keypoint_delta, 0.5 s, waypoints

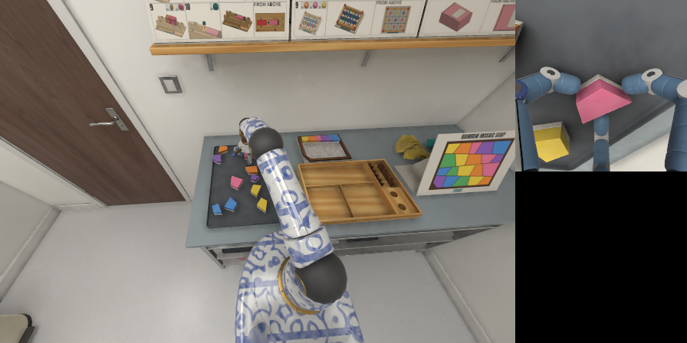R -60 729 668, -6 98 17, -29 -18 94, 48, tips 0 -32 132, 27 16 133, -27 16 133. Base. Camera 744, 0 79 61, 100 0 0

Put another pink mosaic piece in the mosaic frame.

R492462514509498472506510483t500501500i500500500m499500500 B500500500
